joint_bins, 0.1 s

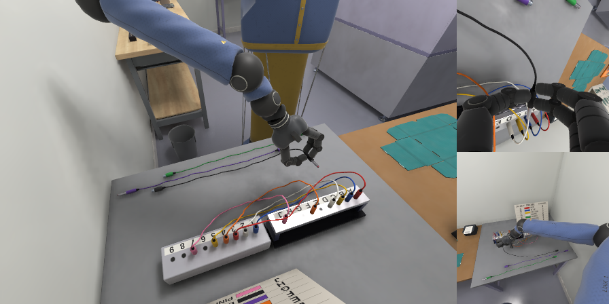R joints 88 30 -110 109 -37 6 41, 663 106 130, -8 59 -80, -56 64 53, 5, tips 0 -15 159, 15 13 159, -15 12 160. Torso joints 786. Base. Camera 1154 -40 652, -66 -17 -73, -19 98 -5

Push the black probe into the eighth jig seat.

124 131 133 124 130 133 143 0 128 128 128 128 128 128 128 128 128 128 128 128 128
